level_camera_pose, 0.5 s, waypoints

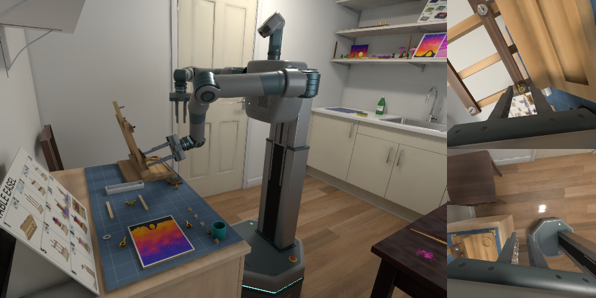R -238 307 1453, 0 100 0, 96 0 29, 30. L -329 415 1079, -82 27 -50, 38 92 -12, 46. Base. Camera 1324, 2 31 95, 100 -5 0
R441577613500600500596500529030 L418604520418527450538592488046 B500500500

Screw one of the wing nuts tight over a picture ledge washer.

L422603522418528450478566572046
